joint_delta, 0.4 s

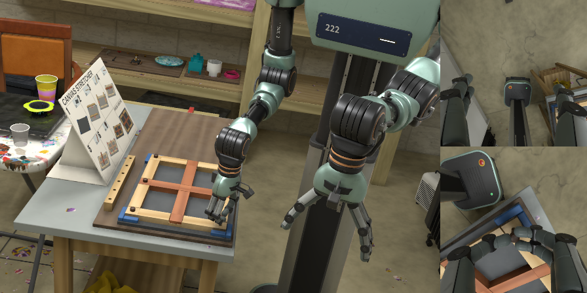R joints -16 -3 95 -3 -79 10, 317 -222 62, 0 0 -100, 98 -18 0, 4, tips 0 -12 129, 12 9 130, -12 9 131. L joints 51 -15 52 -10 -104 100, 640 94 339, 0 0 -100, 0 -100 0, 126, tips 0 75 145, 12 -74 147, -12 -74 147. Torso joints 932. Base. Camera 1463 177 891, -84 -32 -45, -41 90 13

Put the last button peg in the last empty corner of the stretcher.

R505503476502519502496t500504498i500496497m500495498 B500500500
